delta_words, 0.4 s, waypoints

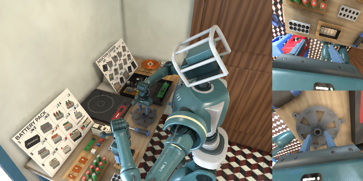R 10 1000 990, 0 100 0, -83 0 56, 44. L -103 886 587, 0 100 1, 40 -1 91, 80. Base. Camera 1856, -3 64 77, 100 4 0

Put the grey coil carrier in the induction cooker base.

R down 32 tipaway 0
